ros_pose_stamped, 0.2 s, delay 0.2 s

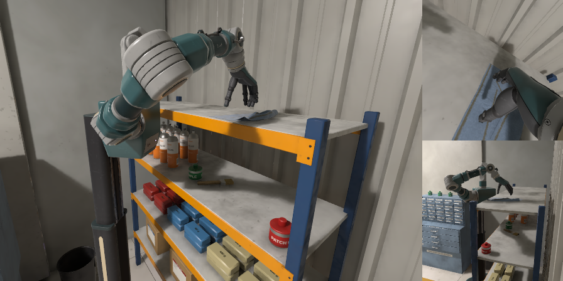R 448 20 1449, -12 13 -98, 69 72 1, 96, tips 15 -9 124, 21 103 125, 4 103 125, -12 104 122, -28 102 103. Camera 427 -751 1490, -9 97 -24, 99 10 3
pose: {position: {x: 0.4479, y: 0.0201, z: 1.4491}, orientation: {x: -0.372, y: -0.924, z: -0.038, w: 0.078}}
gripper: {position: 0.0960}
thumb: {thumb_x: 0.0152, thumb_y: -0.0088, thumb_z: 0.1238}
index: {index_x: 0.0207, index_y: 0.1034, index_z: 0.1250}
middle: {middle_x: 0.0040, middle_y: 0.1028, middle_z: 0.1251}
ring: {ring_x: -0.0124, ring_y: 0.1038, ring_z: 0.1216}
little: {little_x: -0.0281, little_y: 0.1024, little_z: 0.1034}

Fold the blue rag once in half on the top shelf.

pose: {position: {x: 0.4494, y: 0.0198, z: 1.4227}, orientation: {x: -0.344, y: -0.933, z: -0.046, w: 0.095}}
gripper: {position: 0.0926}
thumb: {thumb_x: 0.0153, thumb_y: -0.0076, thumb_z: 0.1241}
index: {index_x: 0.0207, index_y: 0.1006, index_z: 0.1257}
middle: {middle_x: 0.0040, middle_y: 0.1013, middle_z: 0.1250}
ring: {ring_x: -0.0124, ring_y: 0.1007, ring_z: 0.1213}
little: {little_x: -0.0281, little_y: 0.1007, little_z: 0.1042}
